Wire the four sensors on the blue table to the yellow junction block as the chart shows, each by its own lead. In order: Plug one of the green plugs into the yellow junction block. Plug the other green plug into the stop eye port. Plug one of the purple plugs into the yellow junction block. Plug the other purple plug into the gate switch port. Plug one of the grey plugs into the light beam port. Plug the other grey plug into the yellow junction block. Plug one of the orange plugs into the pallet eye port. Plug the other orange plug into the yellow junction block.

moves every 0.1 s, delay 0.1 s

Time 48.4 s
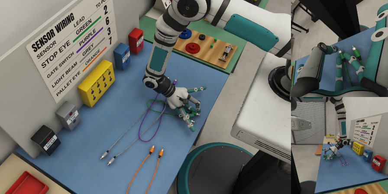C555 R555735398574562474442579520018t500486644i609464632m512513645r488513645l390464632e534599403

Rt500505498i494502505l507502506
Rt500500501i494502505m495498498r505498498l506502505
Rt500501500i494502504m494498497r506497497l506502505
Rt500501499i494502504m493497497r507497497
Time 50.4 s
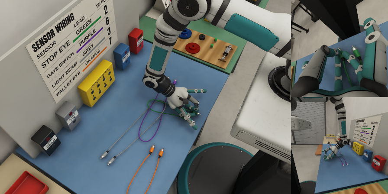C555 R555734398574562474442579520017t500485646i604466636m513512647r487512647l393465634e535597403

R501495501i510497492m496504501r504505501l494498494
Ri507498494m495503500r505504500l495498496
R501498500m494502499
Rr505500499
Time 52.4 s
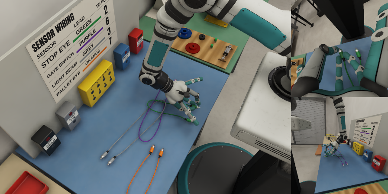C555 R553722399578562488439579509018t500484646i613463629m511513647r489513647l388463629e536587396

R495491506500486500500
R494492507500485500500m487498495r513498495
R493492508500485500500
R493492510500485500500
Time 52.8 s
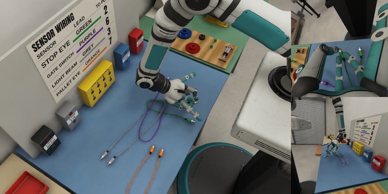C555 R550718403579562504438579496018t500484646i613463629m511513647r489513647l388463629e535585390

R492493510500485500500m486498495r514498495
R492494510500485500500
R492494510500485500500r515498495
R493495511501485500500m485498495
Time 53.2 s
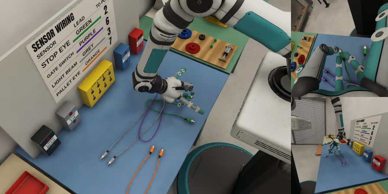C555 R546716408576562521441579483018t500484646i613463629m511513647r489513647l387463629e535583386

R492496511501485500500
R491496511500485500500m485498494r516498494
R491496511500485500500m484498494
R492497510500485501500
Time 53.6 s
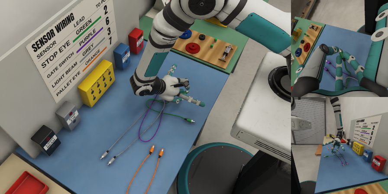C555 R541714413569561539447579469018t500484646i613463629m511513647r489513647l387463629e535581383

R492498510500485501500r517498493
R493498510500485500500m484498493
R492498509501485500500m483498493
R490498508501485500500r518497493
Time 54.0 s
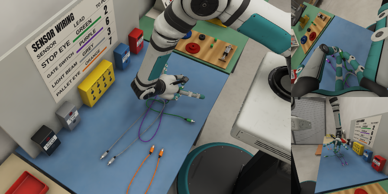C555 R536714418558561554455579458018t500484646i613463629m511513647r489513647l387463629e535580380

R490499507501485500500
R489500505501485500500m482498493
R487499504501485500500r519497492
R485499503501485500500
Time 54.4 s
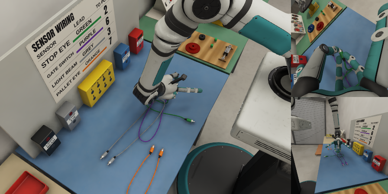C555 R530714420545560566466580450018t500484646i613463629m511513647r489513647l387463629e535580376

R484499502500485500500m481498492
R483499500500484500500
R482498500501484500500r520497491
R481499499501485500500m480498492
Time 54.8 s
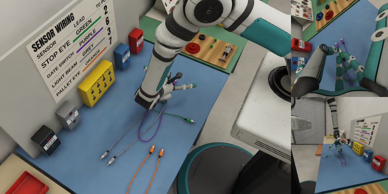C555 R523713420531560574477580445018t500484646i613463629m511513647r489513647l387463629e535579372

R480500498501485500500
R480500497501485501500m480498491r521497491
R480500497501485501500m479498491
R479499497501485500500
